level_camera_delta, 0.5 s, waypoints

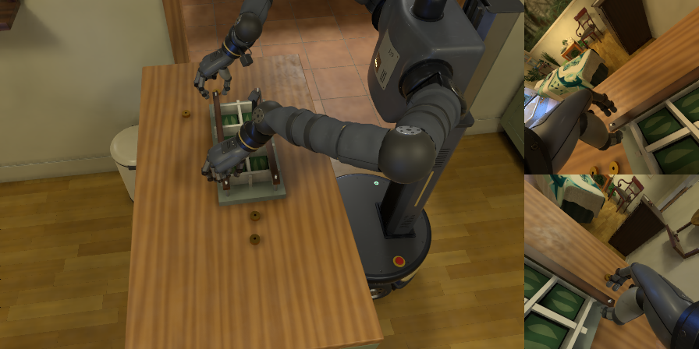R -138 833 950, 0 100 0, -99 0 -15, 36, tips 15 21 124, 24 72 125, 6 72 125, -10 40 66, -21 39 59. L -91 834 648, 0 100 0, 99 0 14, 36, tips 15 -21 124, 24 -72 125, 6 -73 126, -10 -40 66, -22 -39 60. Base. Camera 930, 0 79 61, 100 0 0

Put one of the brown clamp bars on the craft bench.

R499524501500500500484t500508500i500490500m500491500r500500500l500500500 L498523499500500500483t500492500i500510500m500511500r500500500l500500500 B500500500
